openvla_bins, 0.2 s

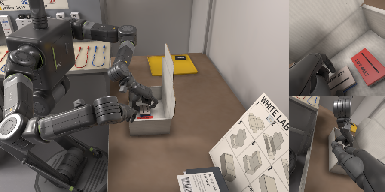R -96 111 915, -5 72 69, 29 -65 70, 0, tips 65 95 80, 23 80 105, 5 84 111, -13 78 106, -32 69 91. L 1 61 1172, 3 83 56, -100 6 -4, 27, tips 16 -18 107, 17 -75 108, 6 -45 63, -10 -43 56, -22 -42 51. Base. Camera 720, -1 -83 -56

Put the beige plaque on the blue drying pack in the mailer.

128 128 128 128 128 128 0 128 128 128 128 128 128 128 128 128 128 128 128 128 128 128 128 121 124 128 128 128 90 128 132 132 127 123 132 128 129 132 128 129 130 128 129 130 128 128 128
